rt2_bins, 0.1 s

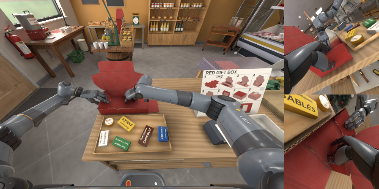R 588 62 849, 35 -11 -93, -5 99 -14, 24, tips 17 37 124, 29 105 123, 6 50 114, -15 79 121. L 548 285 863, 2 -42 -91, -5 91 -42, 36, tips 18 -42 121, 29 -106 124, 6 -83 128, -16 -82 124. Base. Head 0 46. Camera 129 0 1381, 70 0 -72, 0 -100 0

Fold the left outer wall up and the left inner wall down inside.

0 128 128 128 128 128 128 231 128 128 128 128 128 128 128 128 128 128 128 128 128 127 128 135 128 127 200 128 128 128 128 128 128 128 128 128 128 128 128 128 128 128 128 128
